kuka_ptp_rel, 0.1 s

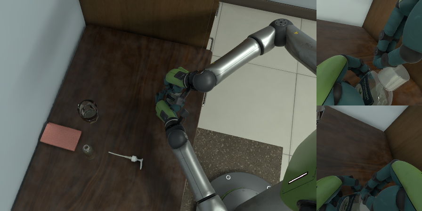R joints 63 36 -79 104 30 -83 83, 576 -136 157, 2 1 -100, 97 -26 2, 0, tips 20 47 119, 22 54 125, 4 57 125, -10 43 56, -22 42 51. L joints 23 3 -40 76 43 -27 42, 571 -144 91, 0 -88 -48, -100 1 -2, 60, tips 13 -4 124, 24 -78 125, 7 -81 125, -10 -43 56, -22 -42 51. Camera 373 413 1338, 17 -36 -92, -88 -47 2

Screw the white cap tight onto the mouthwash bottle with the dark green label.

R: PTP_REL {A1 0.35, A2 -2.08, A3 -0.29, A4 -1.58, A5 -0.43, A6 -4.69, A7 5.83}
R: SET_thumb({thumb_x -0.2, thumb_y 1.7, thumb_z -0.7})
R: SET_index({index_x -1.0, index_y -2.0, index_z 0.6})
R: SET_middle({middle_x 0.4, middle_y -1.0, middle_z -0.4})
L: PTP_REL {A1 0.02, A2 0.01, A3 -0.01, A4 -0.03, A5 0.05, A6 0.02, A7 -0.02}
L: GRIP(44.9)
